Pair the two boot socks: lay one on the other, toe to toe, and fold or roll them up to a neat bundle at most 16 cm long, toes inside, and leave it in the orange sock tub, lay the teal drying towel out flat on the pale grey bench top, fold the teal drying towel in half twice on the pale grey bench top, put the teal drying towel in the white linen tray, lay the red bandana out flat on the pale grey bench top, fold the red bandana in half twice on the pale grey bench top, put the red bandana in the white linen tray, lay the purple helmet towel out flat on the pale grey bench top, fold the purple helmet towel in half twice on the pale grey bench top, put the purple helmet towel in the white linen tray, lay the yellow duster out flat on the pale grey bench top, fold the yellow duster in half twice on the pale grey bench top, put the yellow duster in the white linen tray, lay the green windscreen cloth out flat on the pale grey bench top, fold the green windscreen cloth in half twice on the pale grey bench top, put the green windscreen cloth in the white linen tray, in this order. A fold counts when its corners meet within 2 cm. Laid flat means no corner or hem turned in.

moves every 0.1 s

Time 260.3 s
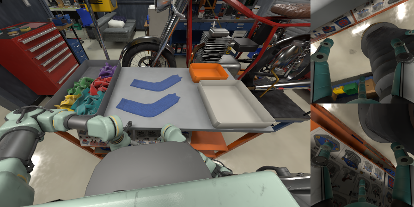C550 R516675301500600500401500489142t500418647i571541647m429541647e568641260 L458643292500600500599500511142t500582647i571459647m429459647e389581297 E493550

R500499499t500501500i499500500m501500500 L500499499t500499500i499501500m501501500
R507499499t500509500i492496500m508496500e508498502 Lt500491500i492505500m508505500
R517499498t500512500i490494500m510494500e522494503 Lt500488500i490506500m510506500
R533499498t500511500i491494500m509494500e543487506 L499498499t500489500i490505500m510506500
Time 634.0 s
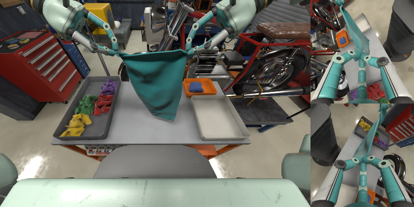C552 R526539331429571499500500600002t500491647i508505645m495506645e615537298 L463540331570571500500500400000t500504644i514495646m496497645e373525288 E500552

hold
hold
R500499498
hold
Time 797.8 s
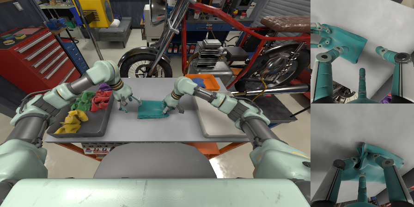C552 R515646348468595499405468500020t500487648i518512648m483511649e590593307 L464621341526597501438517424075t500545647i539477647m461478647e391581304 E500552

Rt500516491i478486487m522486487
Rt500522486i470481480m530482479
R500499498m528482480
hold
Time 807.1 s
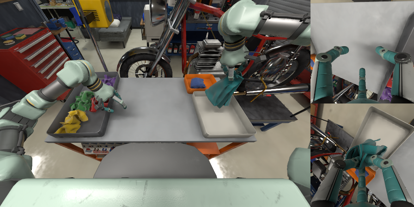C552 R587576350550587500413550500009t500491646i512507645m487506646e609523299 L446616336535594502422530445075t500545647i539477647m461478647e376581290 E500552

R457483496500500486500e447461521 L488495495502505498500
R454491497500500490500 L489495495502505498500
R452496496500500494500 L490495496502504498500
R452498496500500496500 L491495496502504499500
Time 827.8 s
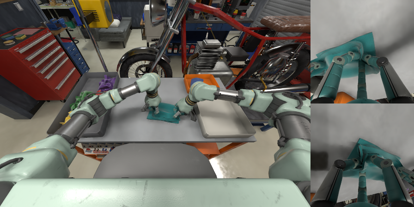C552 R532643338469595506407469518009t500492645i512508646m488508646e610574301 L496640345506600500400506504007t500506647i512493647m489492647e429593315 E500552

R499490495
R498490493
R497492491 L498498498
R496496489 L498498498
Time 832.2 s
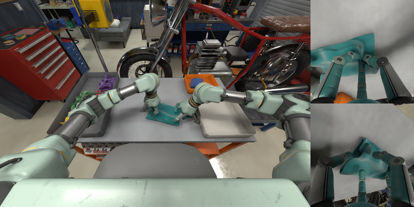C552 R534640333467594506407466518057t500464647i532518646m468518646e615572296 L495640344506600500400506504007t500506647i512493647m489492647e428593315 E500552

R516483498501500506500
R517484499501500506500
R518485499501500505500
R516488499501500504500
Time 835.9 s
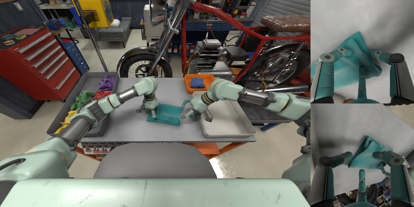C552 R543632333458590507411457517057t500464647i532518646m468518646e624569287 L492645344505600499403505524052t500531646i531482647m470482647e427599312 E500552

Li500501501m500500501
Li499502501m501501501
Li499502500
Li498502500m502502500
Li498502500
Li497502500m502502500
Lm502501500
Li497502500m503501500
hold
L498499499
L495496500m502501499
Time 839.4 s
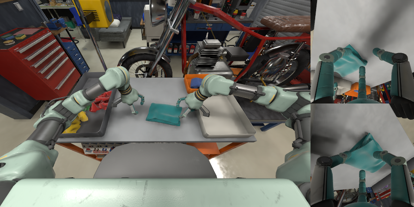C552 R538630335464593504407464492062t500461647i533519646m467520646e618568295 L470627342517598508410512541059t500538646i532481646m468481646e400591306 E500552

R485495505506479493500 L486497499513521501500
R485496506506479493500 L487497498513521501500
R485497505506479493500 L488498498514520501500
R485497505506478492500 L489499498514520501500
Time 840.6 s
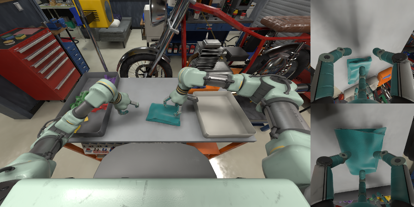C552 R524630342484599500432489428062t500461647i533519646m467520646e598566312 L460626343520590539459472587059t500538646i533481646m468481646e395607290 E500552

R486503504501483495500 L495501499515517511500
R486504504502483495500 L495502499515517511500
R486504504502482495500 L495502499515517511500
R487505504501482496500 L496502498514517510500
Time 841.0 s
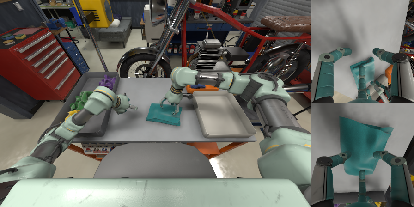C552 R520632344490599499447494415062t500461647i533519646m467520646e591566316 L459627343518585550481453586059t500538646i533481646m468481646e394611285 E500552

R487506504501482496500 L497503498514516510500
R487508504501483495500 L497503499515516510500
R487509504501483495500 L497503499515517511500e496512478
R488509504501483495500 L498503499515517511500e493509477
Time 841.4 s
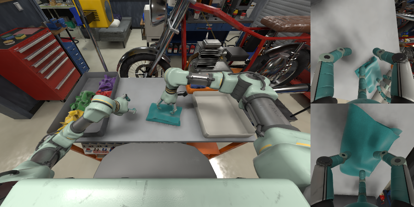C552 R516634345495600499464497407062t500461647i533519646m467520646e584568319 L458628343519578559503439579059t500538646i533481646m468481646e393615278 E500552

R488509503501483496500 L498503499514517511500e492506479
R491508503501486496500 L499503499512514509500e491503482
R493507501501489497500 L500502499510511507500e492502487
R496503500501493498500
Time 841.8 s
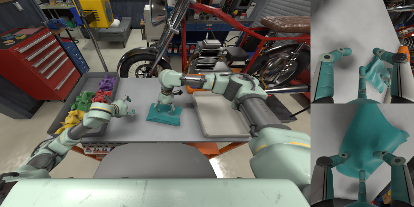C552 R513637347500600499478499402062t500461647i533519646m467520646e578570320 L457630343521572566519431570059t500538646i533481646m468481646e390616272 E500552

R498501499 L501500499
hold
hold
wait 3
R502498499 L501499499
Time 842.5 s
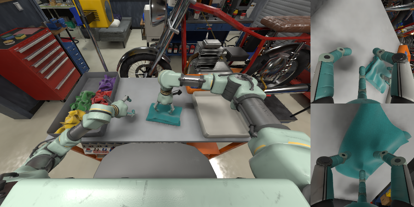C552 R512638347500600499482499402062t500461647i533519646m467520646e577570321 L457630343522571567522430567059t500538646i533481646m468481646e389616271 E500552

L502499499
hold
hold
R501499499
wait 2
R501502499
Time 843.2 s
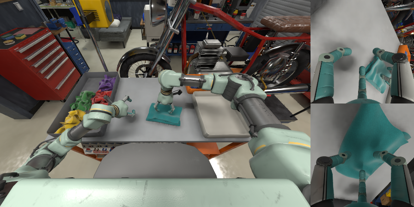C552 R512638347500600499482499402062t500461647i533519646m467520646e577570320 L458630343522571567522430568059t500538646i533481646m468481646e390617271 E500552

R501505499
R501509499
R501512498
R501514498
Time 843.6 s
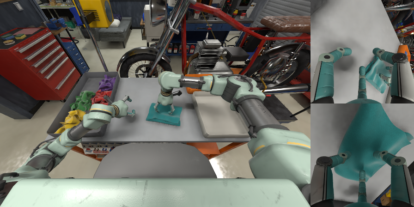C552 R513640347500600499482499402062t500461647i533519646m467520646e577572320 L458630343522571567522430568059t500538646i533481646m468481646e390617271 E500552

R501514499
R501512499
R500509499
hold
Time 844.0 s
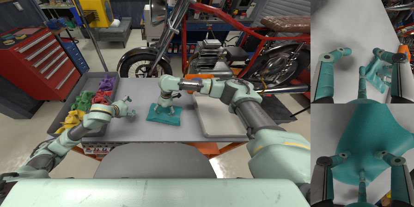C552 R513645347500600499481499402062t500461647i533519646m467520646e577575319 L458630343522571567522430568059t500538646i533481646m468481646e390617271 E500552

hold
hold
Rm499500500
R502499498i501500500
R505499493500499500500
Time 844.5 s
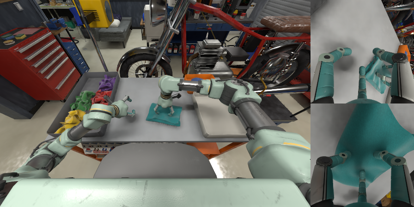C552 R513645347500600499482499402062t500461647i534519646m467519646e576575319 L458630343522571567522430568059t500538646i533481646m468481646e390617271 E500552

R509500487500498500500
R514500481500497500500
R517500477500496500500m499500501
R518500475500495500500i501501501
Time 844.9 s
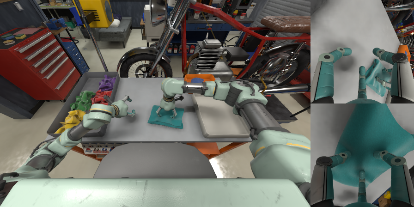C552 R516645342500600499484499401062t500461647i533519646m466519646e581575318 L458630343522571567522430568059t500538646i533481646m468481646e390617271 E500552

R519499475500495500500
R519499475500495500500
R519499474500495500500m500501500
R518500474500495500500
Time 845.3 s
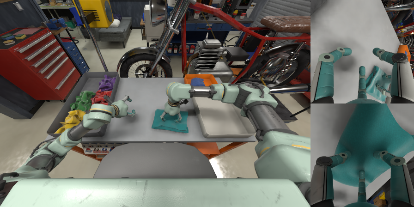C552 R522645333500600500491500400062t500461647i533520647m466519647e588575315 L458630343522571567522430568059t500538646i533481646m468481646e390617271 E500552

R518501473500495500500
R517501473500496500500i502500500m500501500
R517500473500496500500
R517500473500497500500m500502500
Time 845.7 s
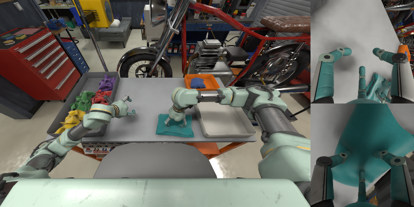C552 R528646325500600500495500400062t500461647i534519647m466519647e595576312 L457630343522571567522430568059t500538646i533481646m468481646e390617271 E500552

R517500474499497500500
R517500474499497500500
R516500476500497500500i501501500
R513499480500497500500
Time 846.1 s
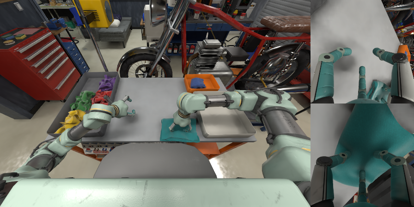C552 R532646318500600500498500400062t500461647i534519647m466520647e601576308 L457630344522571567522430568059t500538646i533481646m468481646e389617271 E500552

R509499485t500500499
hold
Ri501501500
hold
hold
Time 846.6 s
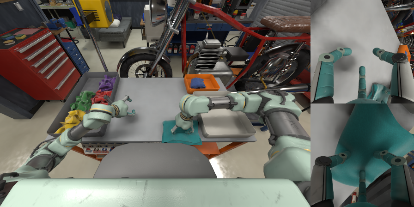C552 R534645315500600499500499400063t500461646i534519646m466520647e603576306 L457630344522571567522430568059t500538646i533481646m468481646e390617272 E500552

R500499495t500500501m499500500
R499499490
R499499486
R499499486
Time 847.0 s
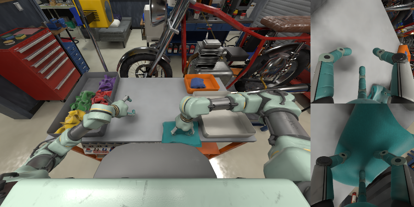C552 R534645312500600499500499400063t500461647i534520646m466520647e603576306 L457630344522571567522430568059t500538646i533481646m468481646e389617272 E500552

R499499489
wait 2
Rt500501500
Ri500501501
hold
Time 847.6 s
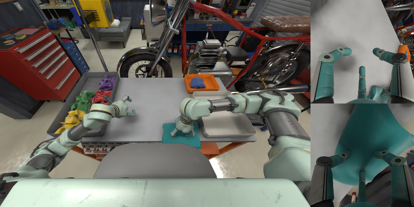C552 R534645310500600499500499400062t500461647i534520647m466520647e603576306 L457630344522571567522430568059t500538646i533481646m468481646e389617272 E500552

R500496499
R500489499
R500480500502499500500
R499471501505498501500e501484503
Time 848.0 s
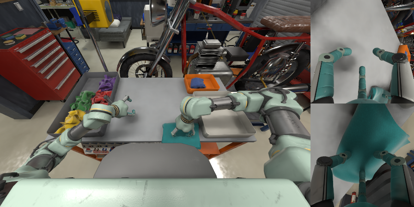C552 R534642310500600500500500400063t500461647i534520647m466520647e603574307 L457630344522571567522430568059t500538646i533481646m468481646e389617271 E500552

R497466505509497502500i500499499m501500500
R493465511512496503500
R490469517514495503500
R486474522515495503500
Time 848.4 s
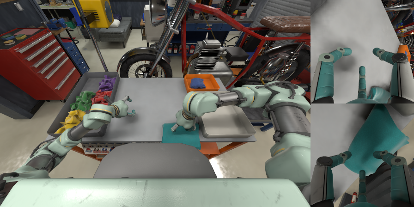C552 R532632315497599513505513401062t500461647i534519646m466520647e604568308 L457630344522571567522430568059t500538646i533481646m468481646e389617271 E500552

R485480523513496503500
R487485520510497502500
R491490513506498501500
R495494507
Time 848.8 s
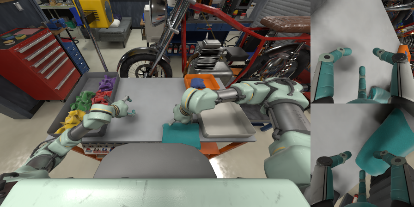C552 R528627321494597523508524403062t500461647i534519646m466520647e601566310 L457630344522571567522430568059t500538646i533481646m468481646e390617271 E500552

hold
hold
hold
hold
B496495500
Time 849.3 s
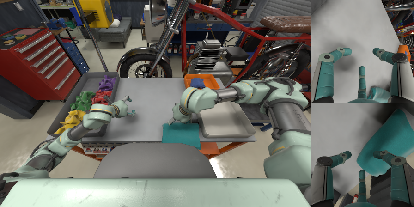C552 R527627322494597524508525403062t500461647i534519646m466520647e601566311 L458630344522571567522430568059t500538646i533481646m468481646e389617271 E500552

B490486500
B483475500
R505498495501500501500 L505496495 B476465500
B470457500
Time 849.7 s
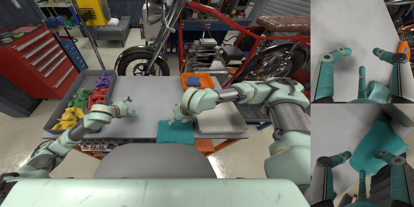C552 R529627321494597524508524403062t500461647i534519646m466520647e601566310 L459631342522571567522430568059t500538646i533481646m468481646e390617272 E500552

B465450500
B462446500
B460444500
B460444500
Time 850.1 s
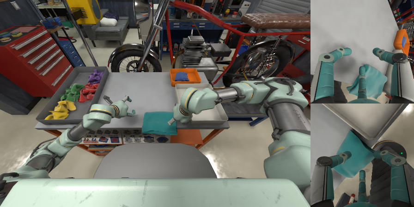C552 R527627321493597524508525403062t500461647i534519646m466520647e598566313 L457630343522571567522430567059t500538646i533481646m468481646e386617273 E500552

B461445500
B464449499
B468455499
B474463500
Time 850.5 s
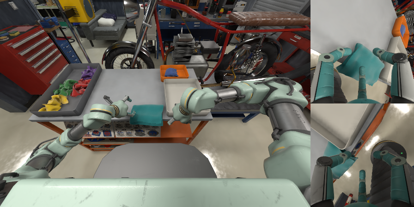C552 R527627322493597525508525404062t500461647i534519646m466520647e597566313 L457630344521571567522430567059t500538646i533481646m468481646e386617274 E500552

B481472501
B488482500
hold
hold
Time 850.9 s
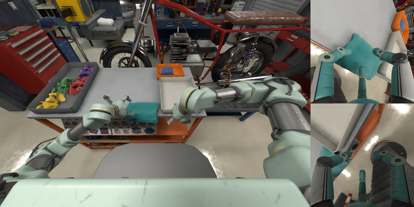C552 R526627322493597525508525403062t500461647i534519646m466520647e599566312 L456630344521571567522430567059t500538646i533481646m468481646e388617272 E500552

hold
hold
hold
hold
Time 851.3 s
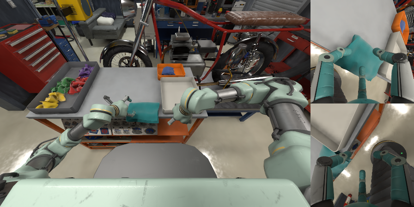C552 R527627321494597524508525403062t500461647i534519646m466520647e601566310 L458630343522571567522430567059t500538646i533481646m468481646e390617271 E500552

hold
hold
hold
hold
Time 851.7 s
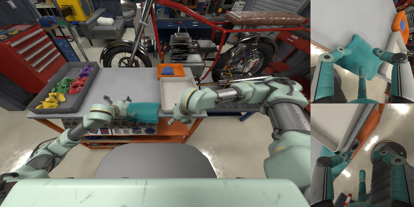C552 R527627322493597524508525403062t500461647i534519646m466520647e601566311 L457630343522571567522430568059t500538646i533481646m468481646e389617271 E500552

hold
hold
R499499498t500501500m501499500
R492501497504498500500t500510500i492496500m508495500 L500499492t500491500i493505500m508505500
R483505496507496501500t500512500i490494500m510494500 L498500486501500500500t500488500i490506500m510506500
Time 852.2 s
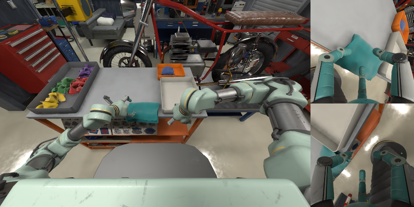C552 R527627322493597525508526404058t500464647i533519646m468519647e600566311 L457630343522571567522430567057t500536646i532482646m469482646e389617271 E500552

R471510494512492501500t500513500i490494500m510494500 L497503477502500499500t500488500i490506500m510506500
R463514493516490501500t500513500i490494500m510494500 L497505471503500499500t500488500i490506500m510506500
R459518493519489502500t500512500i490494500m510494500 L498508468503500499500t500488500i490506500m510506500
R460522493520489502500t500506500i490494500m509494500 L498511469503500499500t500499499i498501499m502501499
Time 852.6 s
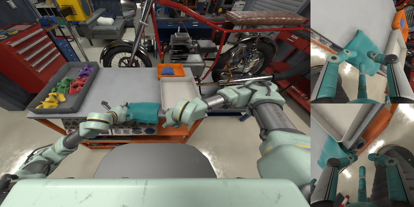C552 R516631320490592539517540410028t500481647i520511647m480512647e590573315 L456632335522569569522428566027t500520647i519489647m481489647e386618264 E500552

R463526493520490503500t500504500i495498500m505497500 L500515471503500499500t500494497i491505496m509505496
R466529493520491503500i498499500 L501520473504500499500t500497500i496502500m504502500
R469532495521494505500t500507498i494497497m507496497 L502527474504500499500t500493499i493504498m507504498e498509460
R471535497521497506500t500501500i498499500m502499500 L503534476504500499500t500491496i489506494m511506494e499508457
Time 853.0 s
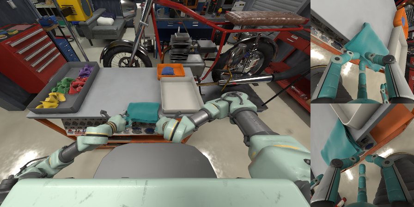C552 R504640320482580557524559423016t500485647i515508646m486508647e579589314 L456638327523566571521425563014t500515646i513492645m487493645e384620252 E500552

R474536499519499506500t500499500 L502540480504500499500t500501501i501499501m499500501e500507459
R478536501517499506500m498501501 L502542483504500499500t500498499i496502499m504502499e500504465
R484531502514499505500 L501537488504500499500t500505504i505497505m494497505
R490524503511499504500 L501529491t500498499i498501499m502501499
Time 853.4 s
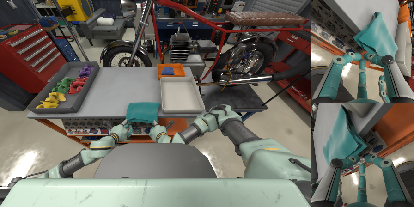C552 R496652321477566571521575437015t500485647i513508647m487507647e572603308 L457651321524563574519422560006t500512645i509494644m491495644e384622240 E500552

R495513502 L501517495t500503502i504498503m496497503
hold
R500501499 Lm496498502
hold
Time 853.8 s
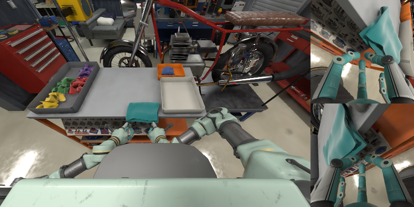C552 R495655321475562575520579441015t500484647i513508647m487508647e571605307 L457656320524562575519421559013t500515647i513493647m488492647e384622237 E500552

Lm499500500
L501499499
Lt500506499i497502500m503502500
Lt500511502
Lt500515504
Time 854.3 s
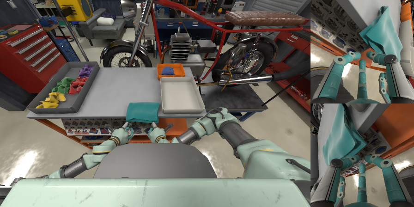C552 R495655321475562574520578441015t500484647i513508647m487508647e571605307 L457656320524562575519421559016t500523647i511494647m489494647e384622237 E500552

Lt500515503
Lt500515503
Lt500515502
Lt500515501
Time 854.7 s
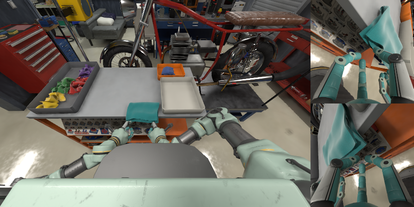C552 R495655321475562574520578441015t500484647i513508647m487508647e571605307 L457656320524562575519421559027t500542651i510494647m490494647e384622237 E500552

Lt500516500
Lt500516499
Lt500516499
Lt500516498
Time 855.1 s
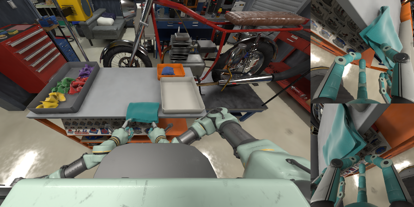C552 R495655321475562574520578441015t500484647i513508647m487508647e571605307 L457656320524562575519421559039t500559651i510494647m490494647e384622237 E500552

Lt500515497
Lt500513497
Lt500510498
Rt500490500i497498500m503498500 Lt500507499
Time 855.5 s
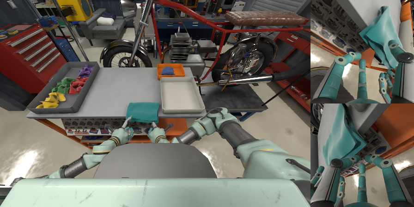C552 R495655321475562574520578441015t500484647i513508647m487508647e571605307 L457656320524562575519421559051t500577648i510494647m490494647e384622237 E500552

Lt500506499
Rt500481504 Lt500507498
Rt500481503 Lt500507497
Rt500480502 Lt500507497
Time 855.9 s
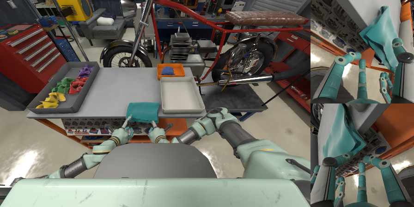C552 R495655321475562574520578441025t500463650i511506647m490506647e571605307 L457656320524562575519421559057t500586645i510494647m490494647e384622237 E500552

Rt500480501 Lt500506498
Rt500480499
Rt500480498 Lt500505498
Rt500482498
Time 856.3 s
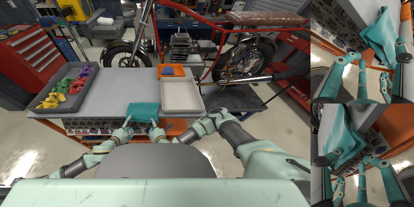C552 R495655321475562574520578441041t500438649i511506647m490506647e571605307 L457656320524562575519421559061t500592643i510494647m490494647e384622237 E500552

hold
Rt500492499
Rt500492499
Rt500493499
